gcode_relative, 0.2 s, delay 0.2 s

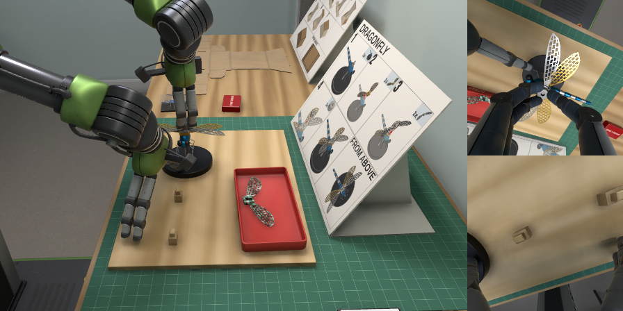R 450 -182 16, 0 1 -100, -34 -94 -1, 126, tips 0 -104 125, 12 102 129, -12 101 129. L 497 -40 116, 0 0 -100, -26 96 0, 5, tips 0 11 144, 12 -11 145, -12 -11 145. Base. Camera 570 -835 544, 3 84 -54, 100 -4 0

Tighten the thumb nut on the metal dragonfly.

T2 G91 G1 X0.3 Y0.2 Z0.0 A0.2 B-0.1 C-6.8 S0.0
